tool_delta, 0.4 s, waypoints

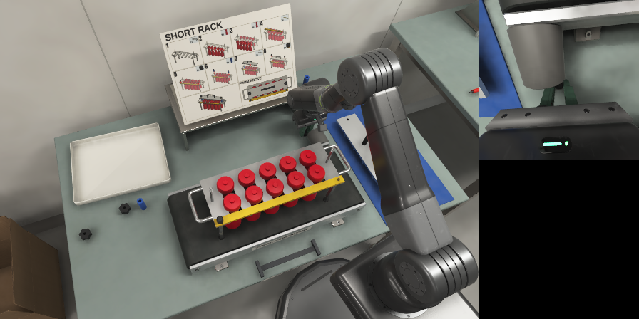R 260 1066 738, 0 100 0, -94 0 -35, 17. Base. Camera 1082, 1 87 50, 100 -1 0

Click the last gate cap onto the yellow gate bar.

R501499344500500500483
